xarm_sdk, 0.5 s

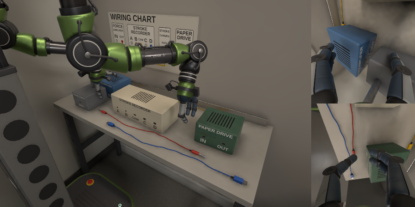R 326 -432 142, 12 -6 -99, 99 6 12, 28, tips 0 -23 145, 12 22 147, -12 22 147. L 399 101 101, 59 14 -80, -81 4 -59, 126, tips 0 75 145, 12 -74 147, -12 -74 147. Base. Camera -225 -684 561, 69 50 -52, 58 -81 -2
right.set_servo_cartesian([326.3, -432.5, 141.9, 173.3, 4.1, 93.2])
right.set_gripper_position(187)
right.move_thumb(0.0, -22.9, 145.5)
right.move_index(11.5, 21.9, 146.9)
right.move_middle(-11.5, 21.9, 146.9)
left.set_servo_cartesian([399.2, 101.1, 100.8, -143.6, 8.0, -87.3])
left.set_gripper_position(850)
left.move_thumb(0.0, 75.3, 145.4)
left.move_index(11.5, -74.1, 146.5)
left.move_middle(-11.5, -74.1, 146.5)
base.move(0.0, 0.0, 0.0)

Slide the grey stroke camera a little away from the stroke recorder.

right.set_servo_cartesian([326.8, -431.3, 142.3, 173.4, 4.3, 93.2])
right.set_gripper_position(189)
right.move_thumb(0.0, -23.6, 146.2)
right.move_index(11.5, 22.3, 147.0)
right.move_middle(-11.5, 22.3, 147.0)
left.set_servo_cartesian([398.7, 143.8, 98.3, -143.6, 9.4, -87.8])
left.move_thumb(0.0, 75.2, 145.4)
base.move(0.0, -0.4, 0.0)
